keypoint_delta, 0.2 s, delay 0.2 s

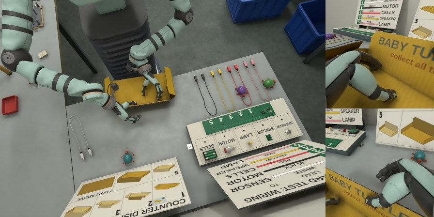R -159 778 264, 62 68 38, 26 28 -93, 45, tips 13 10 104, 18 68 105, 4 68 105. L -108 838 357, -20 65 -73, -93 10 35, 59, tips 14 -5 104, 18 -76 105, 3 -79 105. Base. Camera 853, -5 94 33, 100 6 0

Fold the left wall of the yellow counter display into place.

R491503507508500488498497507t500506500i500495500m500495500 L502505498503503501495504504t482501498i500500500m496506501 B500500500
